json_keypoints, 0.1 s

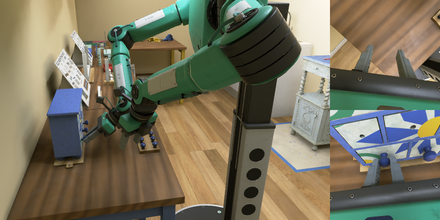R 575 49 71, 80 12 -58, 15 -99 0, 20. L 390 297 185, 29 -31 -90, -74 -68 0, 46. Base. Camera 343 1092 625, -7 -92 -39, -100 7 1
{"right": {"points": [479.1, 33.7, 141.2, 572.4, 68.5, 71.2, 578.5, 28.7, 71.2]}, "left": {"points": [355.4, 334.8, 293.6, 365.6, 274.8, 185.1, 414.4, 319.6, 185.1]}, "base": [0.0, 0.0, 0.000]}

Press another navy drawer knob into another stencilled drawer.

{"right": {"points": [480.4, 33.7, 140.3, 573.0, 76.3, 71.0, 581.6, 20.7, 71.1]}, "left": {"points": [355.4, 334.7, 293.6, 365.7, 274.8, 184.9, 414.4, 319.6, 185.0]}, "base": [0.1, 0.0, 0.000]}
